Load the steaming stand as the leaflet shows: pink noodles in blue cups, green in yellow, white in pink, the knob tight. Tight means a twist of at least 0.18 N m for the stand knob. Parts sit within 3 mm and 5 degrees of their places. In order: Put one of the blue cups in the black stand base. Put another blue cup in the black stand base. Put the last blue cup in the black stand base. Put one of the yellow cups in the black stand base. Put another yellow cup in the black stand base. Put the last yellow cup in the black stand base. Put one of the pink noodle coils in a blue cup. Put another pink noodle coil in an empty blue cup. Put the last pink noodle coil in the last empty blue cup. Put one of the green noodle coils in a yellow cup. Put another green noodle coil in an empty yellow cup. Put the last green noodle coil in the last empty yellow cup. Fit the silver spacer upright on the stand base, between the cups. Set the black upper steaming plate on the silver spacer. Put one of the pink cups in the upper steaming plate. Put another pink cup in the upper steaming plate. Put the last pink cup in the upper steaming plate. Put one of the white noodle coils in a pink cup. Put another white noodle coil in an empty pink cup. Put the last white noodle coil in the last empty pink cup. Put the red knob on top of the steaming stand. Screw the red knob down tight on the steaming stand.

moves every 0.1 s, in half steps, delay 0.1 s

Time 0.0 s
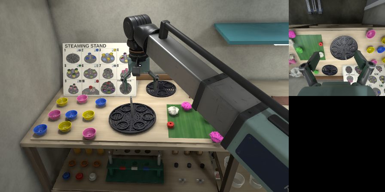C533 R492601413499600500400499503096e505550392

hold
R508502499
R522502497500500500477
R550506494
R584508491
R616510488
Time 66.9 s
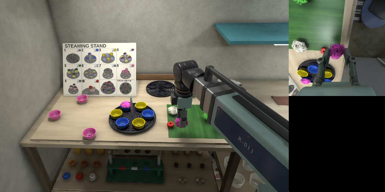C533 R530640415501600500504500400041e538584392

R348486536500516502500
R346488538500516502500
R346494538500518500500
R348502538500518500500
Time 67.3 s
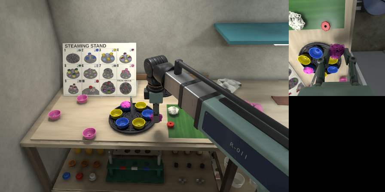C533 R504638421500600500494500400041e516582399

R358510536500518502500
R371518532500516502500
R399530528500512502500
R428542521500508500500
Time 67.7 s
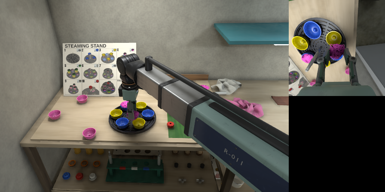C533 R479639427500600500484500401041e494583407

R459542512
R481534505
R494520499
R498508498500500502500
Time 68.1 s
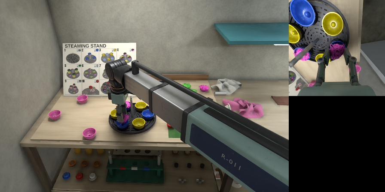C533 R470645430501600500480500402041e485588410

hold
hold
hold
R500502500
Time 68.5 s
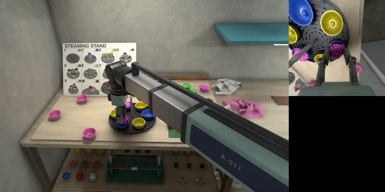C533 R470646430500600500480500402041e485589410

R500506502
R500510502
R500514502
R500514500
R500512500
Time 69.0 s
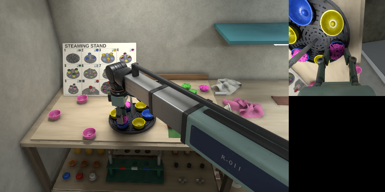C533 R470648430500600500480500402041e485590410

R500510498
R500508500
R500506500
R500504500
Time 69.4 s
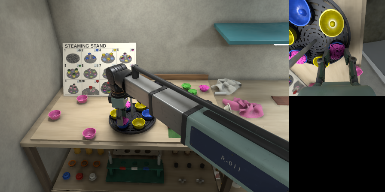C533 R470650430500600500480500402041e485592410

R500500500
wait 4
R500500500500500500515
R500500500500500500512
hold
hold
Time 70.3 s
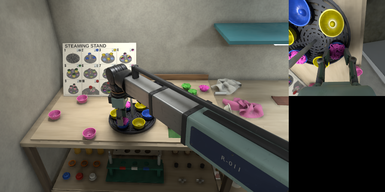C533 R470650430500600500480500402043e485592410

hold
hold
R502494500
R506484497
R527474492500500500508
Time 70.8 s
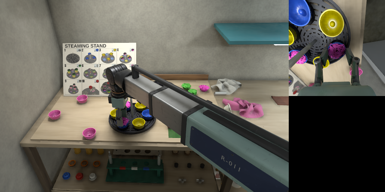C533 R470649430500600500480500402053e485592410

R559468487500500498500
R599468485499502496500
R631472486499502494500
R652478488499504492500
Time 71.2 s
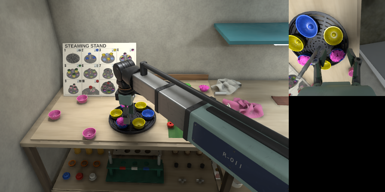C533 R481644428501600500480500402061e492588408

R661486497499504492500
R663490507496504490500
R663492517496504490500
R658492530496504488500
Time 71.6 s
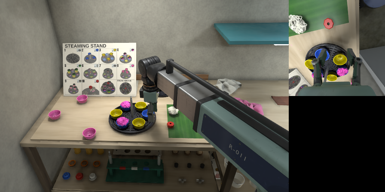C533 R507641428505600498478499403061e513585406

R656494542498504488500
R650496556498504488500
R646496568498504490500
R640496583498506490500
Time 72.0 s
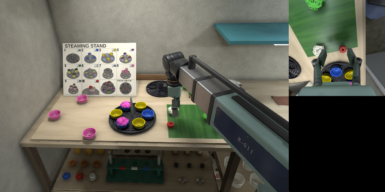C533 R534641435511599497475499403061e533584412

R633496599498506488500
R625498612496504488500
R614502620496504488500
R603504628496504488500
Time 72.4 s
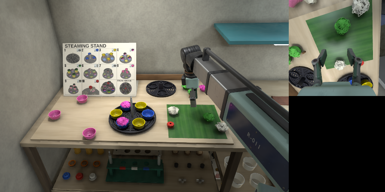C533 R556640452516599494472499404061e549584427

R592506633498504488500
R581508641498504488500
R571510645498504490500
R561512644498504490500
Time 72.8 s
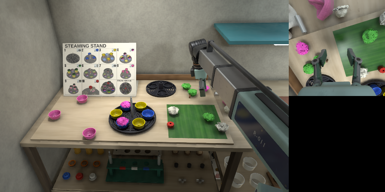C533 R571641475522597492470499405061e560586451

R546516639499504492500
R534518626499504492500
R523522608499502494500
R515522581
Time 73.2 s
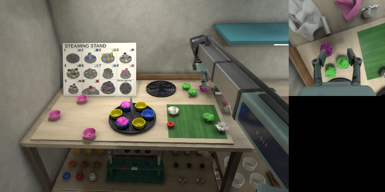C533 R579644498526596490468499405061e565589476

R508524549
R502520524
hold
hold
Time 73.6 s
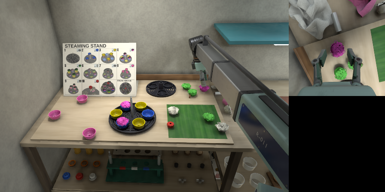C533 R580647506527596490468499405061e566592487

hold
R500500500
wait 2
R500506500
R500512498
R500518498
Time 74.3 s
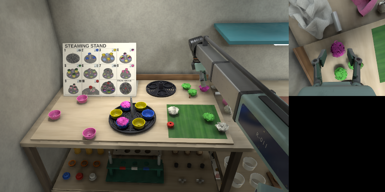C533 R580648506527596490468499405061e566593487

R500520498
R500520498
R500520498
R502516500
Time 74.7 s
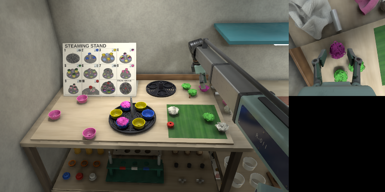C533 R580652506527596490468499405061e566596486

R502512500500500500476
R502508500
hold
hold
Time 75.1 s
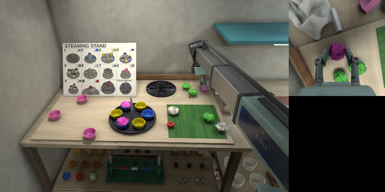C533 R580653506527596490468499405043e566598486

hold
hold
R500498500
R500488500
R495472497500502500500
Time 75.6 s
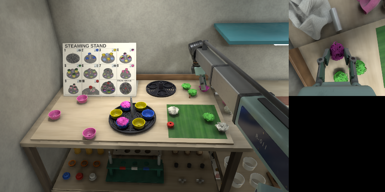C533 R580654506527596490468499405041e566598486

R479452485500506500500
R457440470500512500500
R427438447500522498500
R401446426500530498500
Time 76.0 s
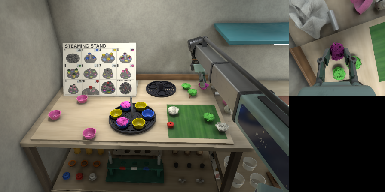C533 R577647504527596489465500406041e564592485

R383456411500536500500
R374466406498540500500
R372476405498540502500
R372482407498540500500
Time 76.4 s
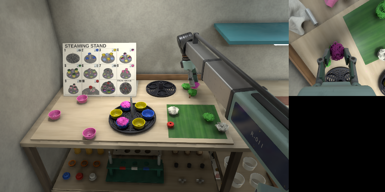C533 R559639490525596485448500415041e549585474

R372486407498540500500
R372488409500540500500
R373490411500542502500
R375492410500542502500
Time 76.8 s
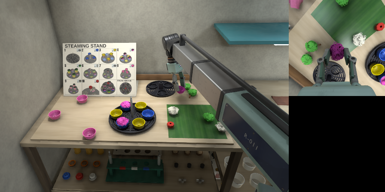C533 R538636474521595479429500429041e532582462

R375500410498542502500
R377510410498542502500
R381518411498542500500
R390524418498538500500
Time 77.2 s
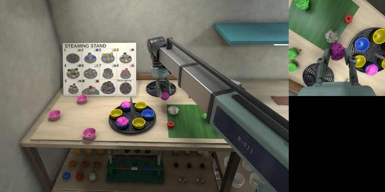C533 R517636459515596475414500449041e517582450

R413534435500530500500
R438544453500522502500
R465544473
R484536488
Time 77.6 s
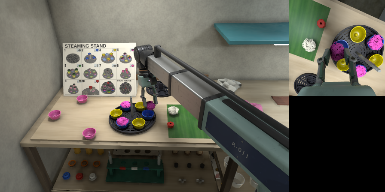C533 R501641447510596472406500466041e505587440

R493522497
hold
R500504500
hold
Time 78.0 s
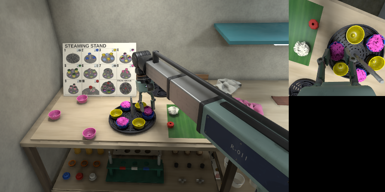C533 R499646445508596472405499468041e504591438

hold
R502502500
R502506500
R502510500
R502512500
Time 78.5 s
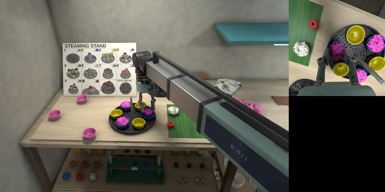C533 R499646445508596472405499468041e504591438

R500512500
R500510500
R500510500
R500508500
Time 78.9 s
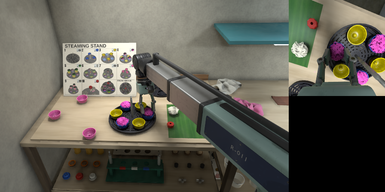C533 R499648445508596472405499468041e505593438

R500506500
R500504500
hold
R500500500
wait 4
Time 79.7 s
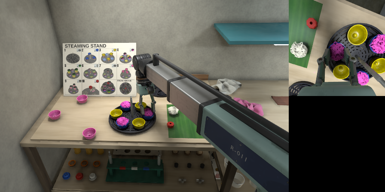C533 R499649445508596472405499468041e505594438

R500500500500500500515
R500500500500500500512
hold
hold
R500496500
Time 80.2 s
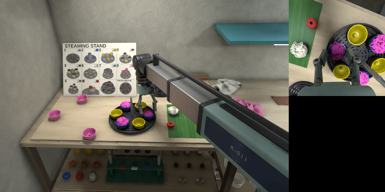C533 R499649445508596472405499468055e505594438

R502486500
R512474500
R534462497502498502500
R564458494507496503508
